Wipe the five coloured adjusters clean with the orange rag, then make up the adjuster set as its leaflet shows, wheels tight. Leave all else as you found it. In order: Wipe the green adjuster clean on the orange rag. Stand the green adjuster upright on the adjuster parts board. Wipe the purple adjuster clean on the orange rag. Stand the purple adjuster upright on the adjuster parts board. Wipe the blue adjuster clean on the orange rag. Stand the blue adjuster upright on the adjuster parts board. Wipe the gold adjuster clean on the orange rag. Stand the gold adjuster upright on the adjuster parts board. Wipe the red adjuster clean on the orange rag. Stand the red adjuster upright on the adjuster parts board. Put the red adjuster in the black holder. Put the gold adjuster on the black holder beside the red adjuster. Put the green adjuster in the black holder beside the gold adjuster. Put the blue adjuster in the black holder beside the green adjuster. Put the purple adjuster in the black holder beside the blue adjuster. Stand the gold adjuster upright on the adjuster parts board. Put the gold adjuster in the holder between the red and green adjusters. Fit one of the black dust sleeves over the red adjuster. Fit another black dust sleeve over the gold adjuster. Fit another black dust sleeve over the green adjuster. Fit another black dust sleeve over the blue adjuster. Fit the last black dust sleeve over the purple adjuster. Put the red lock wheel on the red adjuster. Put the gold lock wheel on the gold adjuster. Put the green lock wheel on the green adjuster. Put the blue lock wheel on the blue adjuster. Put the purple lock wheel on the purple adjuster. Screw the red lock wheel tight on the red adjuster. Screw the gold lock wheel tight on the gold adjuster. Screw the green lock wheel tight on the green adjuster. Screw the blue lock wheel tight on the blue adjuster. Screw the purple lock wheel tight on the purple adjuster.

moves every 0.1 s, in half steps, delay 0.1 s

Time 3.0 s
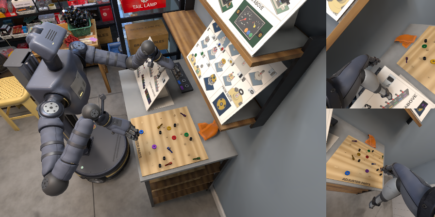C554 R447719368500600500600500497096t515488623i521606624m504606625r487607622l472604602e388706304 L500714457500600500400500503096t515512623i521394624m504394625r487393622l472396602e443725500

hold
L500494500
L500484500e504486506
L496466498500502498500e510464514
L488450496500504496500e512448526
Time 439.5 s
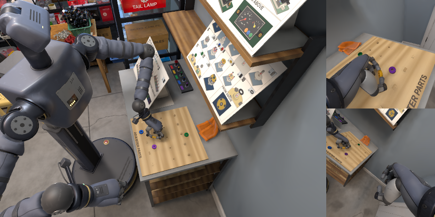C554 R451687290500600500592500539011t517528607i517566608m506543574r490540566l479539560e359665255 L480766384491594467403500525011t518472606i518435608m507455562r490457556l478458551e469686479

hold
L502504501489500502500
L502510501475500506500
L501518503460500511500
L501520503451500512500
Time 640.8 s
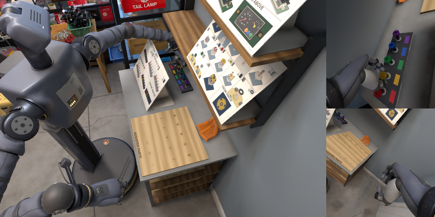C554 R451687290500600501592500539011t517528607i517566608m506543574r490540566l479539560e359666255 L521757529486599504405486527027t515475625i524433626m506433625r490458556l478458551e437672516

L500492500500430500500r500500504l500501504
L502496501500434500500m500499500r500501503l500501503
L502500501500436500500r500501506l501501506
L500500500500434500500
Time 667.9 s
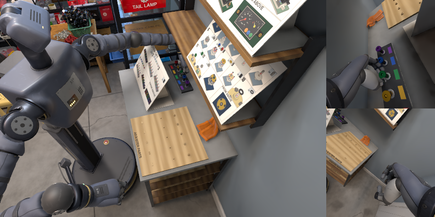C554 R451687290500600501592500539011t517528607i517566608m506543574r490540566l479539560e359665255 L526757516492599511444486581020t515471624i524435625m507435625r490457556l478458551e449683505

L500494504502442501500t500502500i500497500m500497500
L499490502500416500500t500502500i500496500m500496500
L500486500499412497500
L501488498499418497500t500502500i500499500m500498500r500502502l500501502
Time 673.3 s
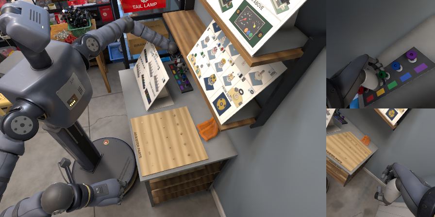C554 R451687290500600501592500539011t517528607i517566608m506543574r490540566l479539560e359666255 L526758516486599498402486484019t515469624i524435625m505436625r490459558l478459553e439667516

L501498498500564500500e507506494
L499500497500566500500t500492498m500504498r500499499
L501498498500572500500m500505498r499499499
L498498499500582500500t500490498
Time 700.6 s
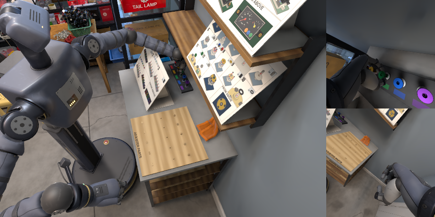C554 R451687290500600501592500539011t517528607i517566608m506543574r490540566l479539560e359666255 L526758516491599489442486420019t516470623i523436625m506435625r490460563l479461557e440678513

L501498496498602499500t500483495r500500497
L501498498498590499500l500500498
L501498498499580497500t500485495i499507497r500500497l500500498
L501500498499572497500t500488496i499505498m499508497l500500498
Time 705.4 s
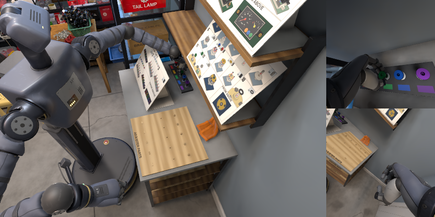C554 R451687290500600501592500539011t517528607i517566608m506543574r490540566l479539560e359666255 L526758516488599492419486443022t515471625i524434625m507434625r490460566l479460560e437674516

L503500499500574500500t501485495l500500497
L503498499500568500500t500485495i499507498m499510497r500500497
L501498498500566500500t500484495i499508498r500500497l501500498
L501498498499564497500l501499498
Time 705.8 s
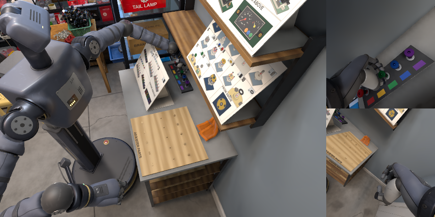C554 R451687290500600501592500539011t517528607i517566608m506543574r490540566l479539560e359666255 L526758516485599499401485492019t516469624i523435625m506434625r490460562l479460556e437673516

L499500497499564497500r500500497l501499498
L498500499500566500500t500485495i499506498l500500498
L498500499500566500500t500487496m500509497r500499497l500500498
L499500497500566500500t499488497i499505499m501508497l500500498
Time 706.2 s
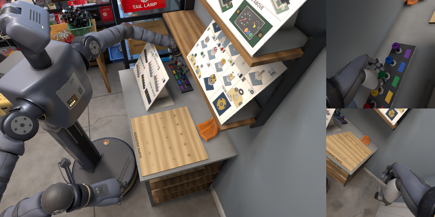C554 R451687290500600501592500538011t517528607i517566608m506543574r490540566l479539560e359666255 L526758516487599505408486538019t516469624i524435625m505435625r490460559l479460554e439679513

L499500497500566500500t499490497i499504499m501507497r500499498l500499498
L498500499502566501500t499492498i500502500m500505498r499499498
L498500499502564501500m500505498l500499499
L498500499502560501500t499490497r499499499
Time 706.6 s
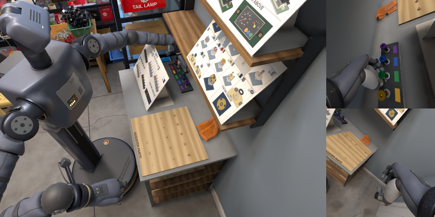C554 R451687290500600500592500539011t517528607i517566608m506543574r490540566l479539560e359666255 L525758516491599511436486576020t516470624i523435625m506435625r490458557l479459552e448684505

L499500497500540500500t498492498r500498499
L499500497t497491498
Lt497490497
hold
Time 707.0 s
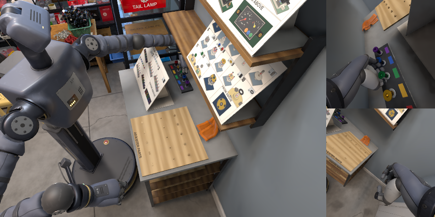C554 R451687290500600500592500539011t517528607i517566608m506543574r490540566l479539560e359666255 L525758516494599512455486588020t517470624i524436625m506435625r490457556l478458551e454684500

Lt497490497
Lt497493498m500504498
L500500500500494500500t499498500i500501500m500502500
L500500500500484500500t500501500i500499500m500499500
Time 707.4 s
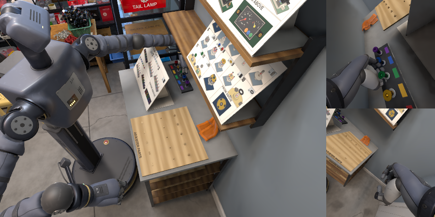C554 R451687290500600500592500538011t517528607i517566608m506543574r490540566l479539560e359666255 L525758516494599512454486588020t516470624i524436625m506434625r490457556l478458551e453684501

L501496503502454501500t500502500i500497500m500498500
L502490505502426501500t500503500i500496500m500496500e430478562
L501486503498414499500e432458562
L500488500499414497500t500503500m500499500r500501502l500501502
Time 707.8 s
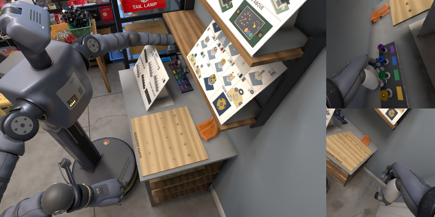C554 R451687290500600501592500539011t517528607i517566608m506543574r490540566l479539560e359666255 L526757516489599510425485564026t517473624i524433625m506431625r490457556l478458551e442680511

L500492500499418497500t499502500i500499500r500504504l500501504
L502496501499424497500r500501505l500501503
L502502501498430499500r500501503l501501505
L500506500500434500500i500499500r500499504
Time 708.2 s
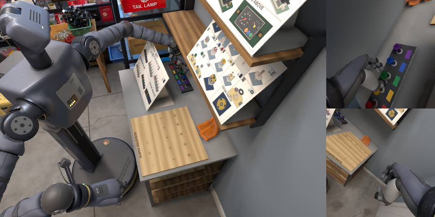C554 R451687290500600501592500538011t517528607i517566608m506543574r490540566l479539560e359666255 L526756516486599502402486512029t516475624i524432625m506431625r490459560l478460555e436672517

L499510502500430500500l501501504
L499512502500428500500r500500503l500500502
L502508501500446500500r500500502l500500501
L502504501501474498500l500500501
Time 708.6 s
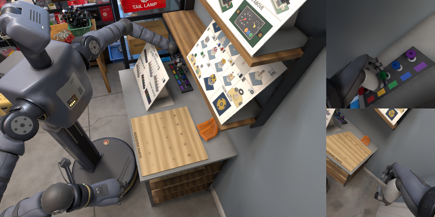C554 R451687290500600500592500538011t517528607i517566608m506543574r490540566l479539560e359666255 L525758516487599495408486464029t516475624i524431625m506431625r490459564l479461559e437672516

Lr500501501
L499500502500500500500r500501501
Lr500501501
hold
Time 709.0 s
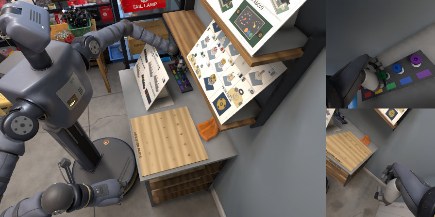C554 R451687290500600500592500539011t517528607i517566608m506543574r490540566l479539560e359666255 L526758516488599495410486459029t516475624i524431625m506431625r490460565l479461560e437672516

hold
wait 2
L498500499
hold
L498500499
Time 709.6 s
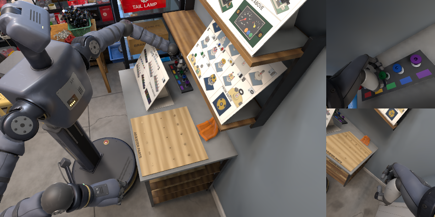C554 R451687290500600500592500538011t517528607i517566608m506543574r490540566l479539560e359666255 L526758516488599494410486459029t516475624i524431625m506431625r490460566l479461560e437672516

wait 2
L500500500500504500500t499495500i500504500m500505500
L500500500500510500500
L500500500500528500500
L499500497500548500500t500496499m500502499
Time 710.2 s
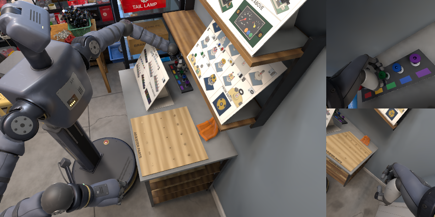C554 R451687290500600500592500538011t517528607i517566608m506543574r490540566l479539560e359666255 L526759516487599495408486464023t515472625i524434625m506434626r490460566l479461560e437672516

L499500497500556500500t501488497i499504499m500505498r500499498l500500498
L501500498500558500500t502481494i499508498m500508497r500500497l501500497
L501500498500558500500t501482494m500509497
L501500498500558500500i499509498m500509497r500500497l501499497
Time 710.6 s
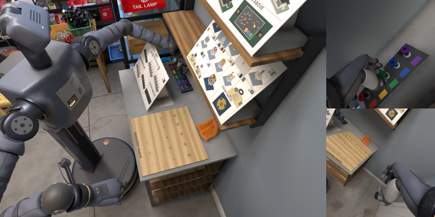C554 R451687290500600500592500539011t517528607i517566608m506543574r490540566l479539560e359666255 L525759516486599501401486503019t517469624i524435625m506436625r490460564l479461558e437673516

L501500496500560500500t498485495i499508498m500508497r500500497
L500498496500560500500t497487496m500507498l500500498
L500498496500560500500t497488496i499506498m500505498r500500497l500500498
L500500496499560502500t496489497i499505499l500500498
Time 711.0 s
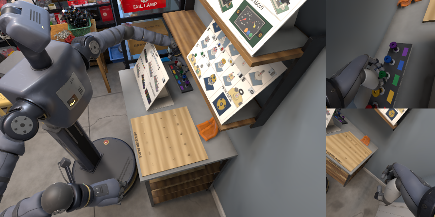C554 R451687290500600500592500539011t517528607i517566608m506543574r490540566l479539560e359666255 L525759516488599507411486544018t518470624i524435625m506437625r490460560l479460555e439679513

L498500495499560502500t496490498i499504499m500504499r500499497l500499498
L496500494500558500500t495490497m501503499l500499498
L496500499502558501500t495490497i500503499l500499498
L499500502502556501500t495492498i500501500m500503499r499499499
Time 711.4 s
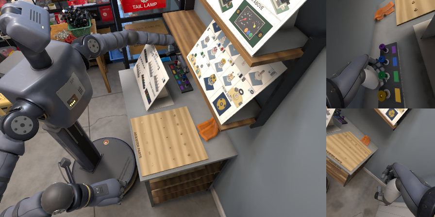C554 R451687290500600500592500538011t517528607i517566608m506543574r490540566l479539560e359666255 L525758515492599510437487577019t517470624i523437625m506435625r490459557l479459552e448684505

L500500500502536501500t495493498i500499500
Lt497493498r499498499
Lt498493498r500499500
Lm501503499l500500501
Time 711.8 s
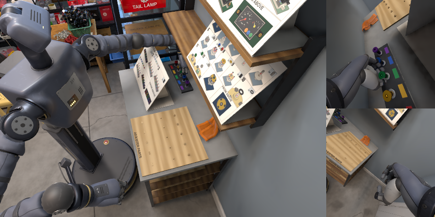C554 R451687290500600500592500539011t517528607i517566608m506543574r490540566l479539560e359666255 L525759516494599512455486588020t515471624i523436625m506435625r490458556l478459551e453684501

Lt499495499
L500500500500494500500t500498500m500501500l501500500
L501500503500484500500t500501500i500499500m499500500l500500499
L500496504500454500500t500502500i500497500m499498500
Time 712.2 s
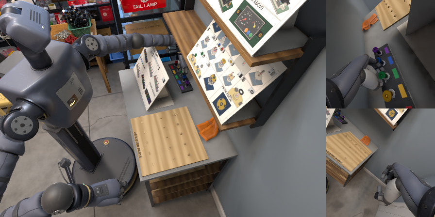C554 R451687290500600501592500538011t517528607i517566608m506543574r490540566l479539560e359666255 L525759515494599512452486587022t514472625i523436625m506435626r490457557l478459552e451684503

L500490504502424501500t500503500i500496500m500497500e430474562
L499486502500412500500i500498500m500497500e432454562
L500488500498412499500t500502500r500501502l500500501
L501496498499418497500i500499501r500500504l501502505
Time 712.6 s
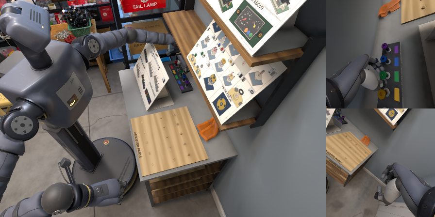C554 R451687290500600500592500539011t517528607i517566608m506543574r490540566l479539560e359666255 L525757516487599508415485550028t514475625i523433625m506431626r490458557l478459551e439677514

L503504499499424497500m501499500r500501504l501501504
L502510501498430499500
L501512503500432500500t501500500i500499500r500500502l501502503
L501508503500452500500r500500502l501502503
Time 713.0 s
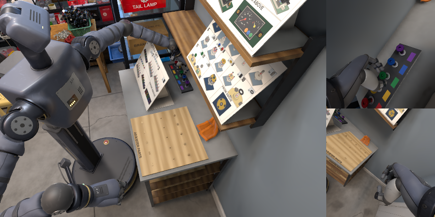C554 R451687290500600501592500538011t517528607i517566608m506543574r490540566l479539560e359666255 L525758516486599500401486499029t514475625i523431626m506430626r490459561l478460555e437672517

L500502500500478500500
Lr500500502
Lr500500502l500499501
hold
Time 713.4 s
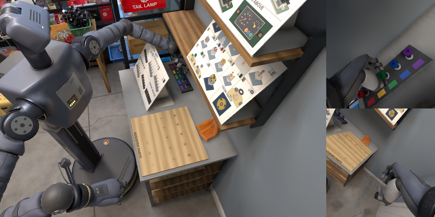C554 R451687290500600501592500538011t517528607i517566608m506543574r490540566l479539560e359666255 L525758516486599498402486483030t515475625i524431626m507430626r490459564l479462558e437672516

Lr500501501l500499501
Lr500501501
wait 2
L502500501500504500500t500494500i500505500m500506500r500500501
L501500503500510500500
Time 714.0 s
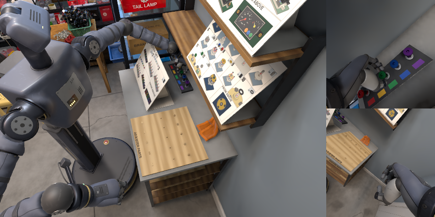C554 R451687290500600500592500538011t517528607i517566608m506543574r490540566l479539560e359666255 L525758516486599498402486484028t515474625i524432626m507431626r490460566l479461559e437672516

L502500501500528500500i500505500
L500500500500544500500t500493498i500503499m500504498r500500499
L498500499498552499500t501486496i499506498m499507497r500500497l500500497
L498500499500554500500i499505498m499506497l501500497
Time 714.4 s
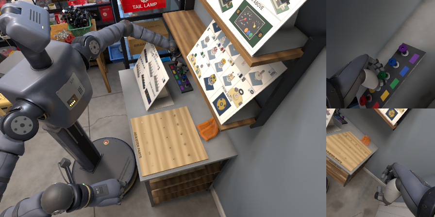C554 R451687290500600501592500539011t517528607i517566608m506543574r490540566l479539560e359666255 L526758516486599502402486512020t516471625i524435625m506435626r490460565l479461559e437674516

L501500498500554500500t499489497m500505498r500500497
L501500498500554500500r500500497l501499498
L499500497500554500500t498489497l500500498
L499500497500554500500t498488496r500500497l500500498
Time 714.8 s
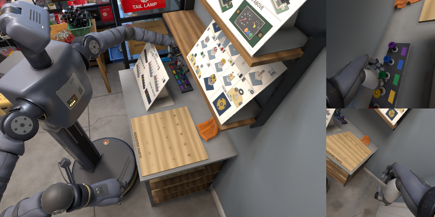C554 R451687290500600500592500539011t517528607i517566608m506543574r490540566l479539560e359666255 L525759516488599507414486548019t517470624i523436625m506436625r490460561l479460555e440679512

L498500499500554500500t498487496i499506499m500505498r500500497l500500498
L498500499500550500500t497486495i499506498l500499498
L500498500502520501500r500499497l500499498
L502498501502490501500t496486496m500506498l500499498
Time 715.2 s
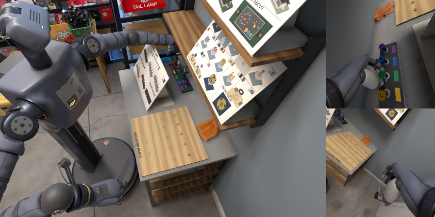C554 R451687290500600501592500538011t517528607i517566608m506543574r490540566l479539560e359666255 L525759516490599510431486571019t518470624i523436625m506436625r490459558l479460553e445683507

L501498503500484500500t496485495
Lt496483494i500507498m500507497r499499499l500499499
Lm500508497
Lt496484495r499499499
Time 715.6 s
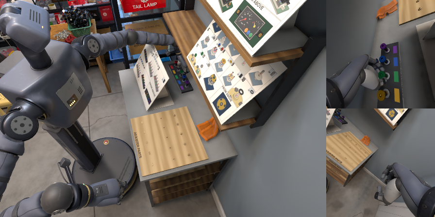C554 R451687290500600500592500538011t517528607i517566608m506543574r490540566l479539560e359666255 L525759516489599509427486567018t517469624i524437624m506435625r490458557l478458551e444682509

Lr500498499
Lt498491497i499503499m500505498r500499500
Lt500498500i499500500m500501500r500501500
Lt500501500i500498500m500499500
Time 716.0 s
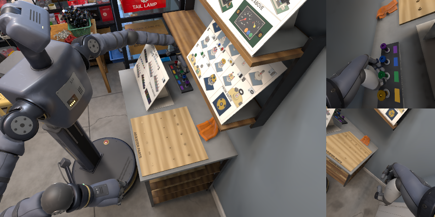C554 R451687290500600500592500538011t517528607i517566608m506543574r490540566l479539560e359666255 L525758516490599509427486566019t517470624i524437624m506434625r490458556l478458551e444682509

L500500500t500503500i500497500m500498500
Lt500503500i500497500m500497500
hold
Lt499502500r500500502l500501501
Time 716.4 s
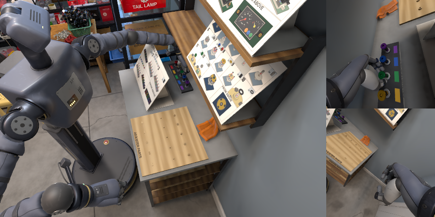C554 R451687290500600500592500538011t517528607i517566608m506543574r490540566l479539560e359666255 L526758516490599509427486566025t517473624i524433625m506431626r490459556l478458551e444682509

Lt499502500r500501504
Lt498502500i500499500l501502505
Li500498501r500501506l501501504
hold
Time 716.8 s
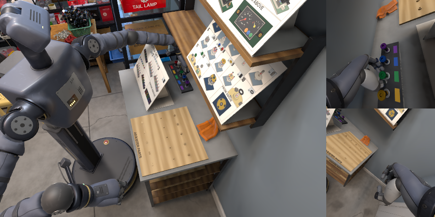C554 R451687290500600501592500538011t517528607i517566608m506543574r490540566l479539560e359666255 L525758516489599509427486567028t516475624i524432625m506431626r490460561l479460555e444682509

Lr500500504l500500502
Lr500500502
Lr500500502l500500502
hold
L501500503l500500502
hold
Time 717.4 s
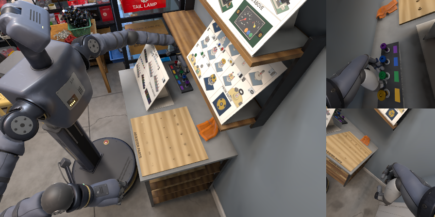C554 R451687290500600500592500539011t517528607i517566608m506543574r490540566l479539560e359666255 L525758516489599509427486567029t515475624i524431626m506431626r490460566l478460558e444682509

hold
hold
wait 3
Le500486504
hold
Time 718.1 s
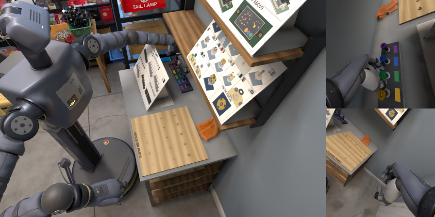C554 R451687290500600500592500539011t517528607i517566608m506543574r490540566l479539560e359666255 L526759516489599509427486567029t515475624i524431626m506431626r490460566l478460559e444682509

Le503484503
hold
Le503480503
hold
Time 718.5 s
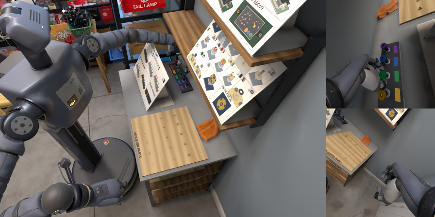C554 R451687290500600501592500538011t517528607i517566608m506543574r490540566l479539560e359666255 L526758516490599509427486566029t515475624i524431626m506431626r490460566l478460559e445679509

hold
L498500499
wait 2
L500492500t500501501i500499500m500499500
L501482498
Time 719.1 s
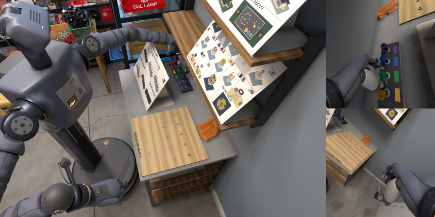C554 R451687290500600500592500538011t517528607i517566608m506543574r490540566l479539560e359666255 L525758516489599509427486567029t515475624i524431626m506431626r490460566l478460559e445677510

L501470496t500501500
L503462486500498500500
L510468461500496500500
L518484434500494500500
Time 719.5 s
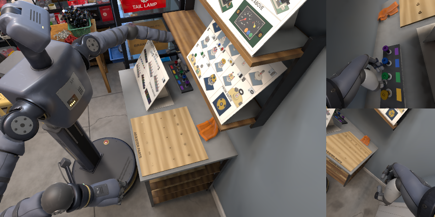C554 R451687290500600500592500539011t517528607i517566608m506543574r490540566l479539560e359666255 L526752514489599509426486566031t515476624i524430626m506430626r490460566l478460559e443673513

L517496436
L513502454500496500500
L508504477
hold
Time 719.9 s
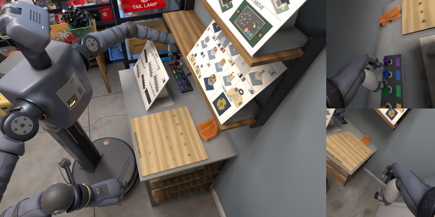C554 R451687290500600501592500538011t517528607i517566608m506543574r490540566l479539560e359666255 L529751502489599509424486563031t515476624i524430626m506430626r490460566l478460559e444674512

hold
hold
hold
hold
hold
